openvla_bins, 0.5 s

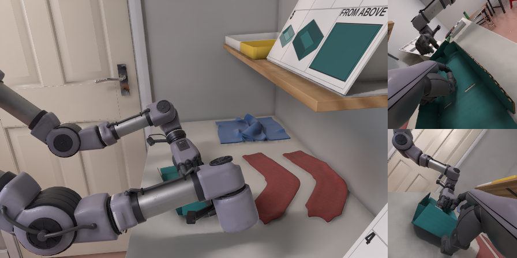R 32 167 781, -6 54 84, -19 -83 52, 41, tips 16 8 118, 24 85 120, 5 44 74, -11 40 66, -27 37 60. L -14 170 958, 28 93 23, -29 -14 95, 0, tips 32 -78 95, 27 -114 120, 5 -40 64, -11 -37 58, -27 -36 55. Base. Camera 490, -6 -93 -35

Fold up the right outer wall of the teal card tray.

124 111 135 128 128 128 100 128 129 127 128 128 128 128 128 128 128 128 128 128 128 128 128 128 128 128 128 128 0 128 128 128 128 128 128 128 128 128 128 128 128 128 128 128 128 128 128
